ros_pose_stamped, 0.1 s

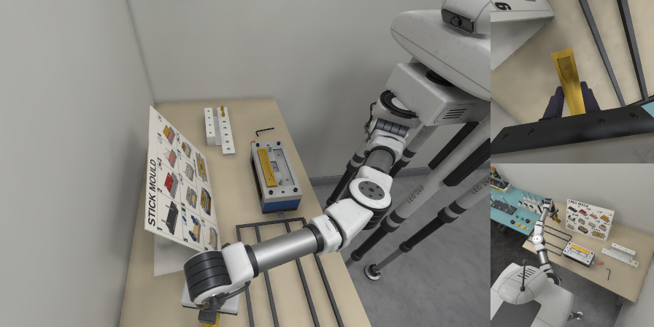R 830 368 932, -1 -1 -100, -95 30 0, 32. Base. Camera 813 497 1564, -16 -65 -74, -98 18 5
pose: {position: {x: 0.8295, y: 0.3675, z: 0.9324}, orientation: {x: 0.593, y: -0.805, z: 0.001, w: 0.004}}
gripper: {position: 0.0317}
base: {forward: 0.0000, left: 0.0000, turn_left: 0.000}

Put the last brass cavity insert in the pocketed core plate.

pose: {position: {x: 0.8289, y: 0.3669, z: 0.9388}, orientation: {x: 0.593, y: -0.805, z: 0.001, w: 0.001}}
gripper: {position: 0.0002}
base: {forward: 0.0000, left: -0.0001, turn_left: 0.000}
